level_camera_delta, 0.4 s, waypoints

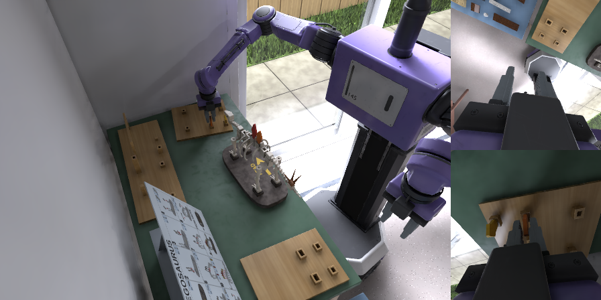R -105 976 1083, 0 100 0, -97 0 -23, 16. L 350 672 381, 0 100 0, -59 0 80, 40. Base. Camera 1822, -3 74 68, 100 4 0

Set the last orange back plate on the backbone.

R500500500500500500486 L500500500 B500500500
